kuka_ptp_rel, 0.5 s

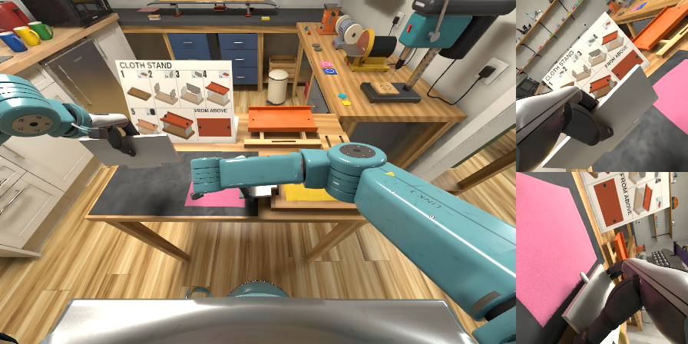R joints 75 -7 -94 85 29 -113 77, 454 20 55, 0 -48 -88, 100 -1 1, 96, tips 16 -18 119, 21 113 120, 4 112 122. L joints 96 79 -89 121 63 -64 49, 479 348 174, 0 0 -100, -100 0 0, 4, tips 15 -35 124, 24 -54 125, 6 -53 125. Torso joints 312. Base. Head 0 53. Camera 141 0 519, 60 0 -80, 0 -100 0

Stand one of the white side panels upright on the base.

R: PTP_REL {A1 0.31, A2 0.08, A3 0.39, A4 0.44, A5 0.20, A6 -0.48, A7 -0.17}
R: SET_index({index_x 1.4, index_y -0.8, index_z 0.2})
L: GRIP(0.0)
L: SET_thumb({thumb_x 1.5, thumb_y 0.0, thumb_z 0.0})
L: SET_middle({middle_x -0.3, middle_y 0.5, middle_z -0.9})
